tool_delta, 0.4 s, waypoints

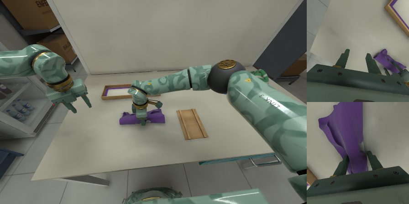R -57 492 310, 0 100 0, 10 0 -100, 56. L -316 359 284, 0 100 -1, 86 1 51, 50. Base. Head -6 49. Camera 1310, 0 75 66, 100 0 0

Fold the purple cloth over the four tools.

R500499497500500500508 L500500500 B500500500
